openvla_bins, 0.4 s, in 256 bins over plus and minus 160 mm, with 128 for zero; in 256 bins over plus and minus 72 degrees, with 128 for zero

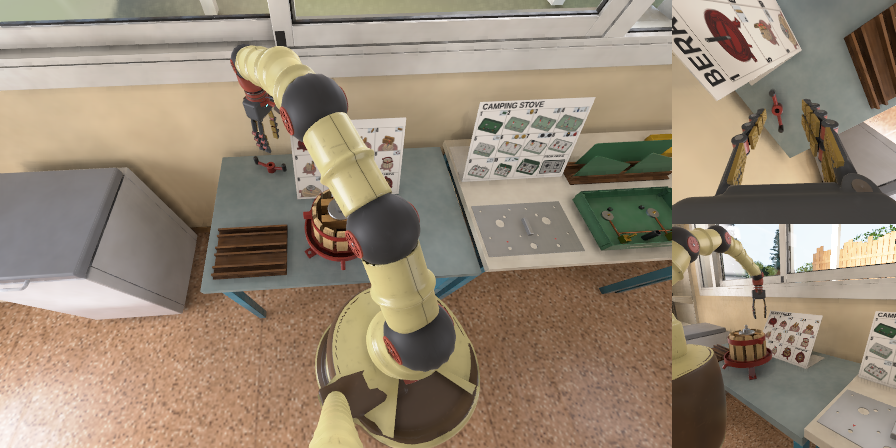R -235 -300 971, 1 48 88, -45 79 -42, 58. Base. Camera 1706, 0 -47 -88

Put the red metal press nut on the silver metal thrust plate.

98 127 191 128 123 118 113 128 128 128
